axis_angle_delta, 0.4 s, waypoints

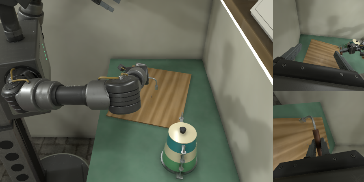R 552 -28 199, 22 79 -58, 35 49 80, 16. L 509 292 436, 76 -40 -51, -46 -89 1, 110. Base. Camera 280 -1035 947, 19 75 -63, 97 -26 -1

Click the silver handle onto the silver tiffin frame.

right position: 3.2 -14.4 5.6; rotation: 0.00 0.03 -1.00 26.6; gripper: 0.0
left position: 0.0 0.0 0.0
base: 0.0 0.0 0.0
